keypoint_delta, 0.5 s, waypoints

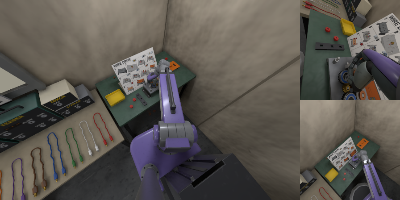R 23 720 585, 15 99 -3, -98 16 12, 0, tips 17 41 103, 20 53 102, 7 32 72, -8 29 66, -17 31 58. Base. Camera 827, 0 86 50, 100 0 0

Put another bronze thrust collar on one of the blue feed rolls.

R377507450484504510456500499t499484500i497518503m500503511r499502510l500501509 B500500500
